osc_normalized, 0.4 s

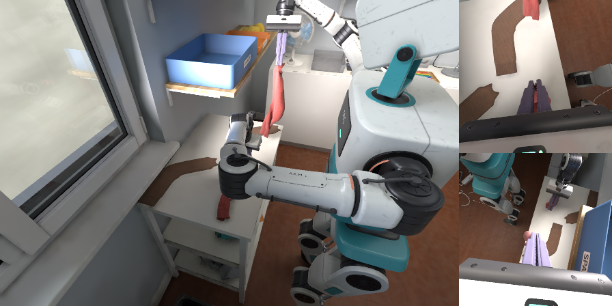R 386 -373 1204, -6 40 -91, 99 15 0, 2. L 441 -134 879, -1 -40 -92, -100 3 0, 7. Base. Camera 254 578 1545, 27 -70 -66, -94 -34 -2

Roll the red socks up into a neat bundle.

[0.000, 0.000, 0.000, 0.000, 0.000, 0.000, 0.92, -0.027, -0.200, -0.243, -0.027, 0.008, 0.000, 0.88, 0.000, 0.000, 0.000]
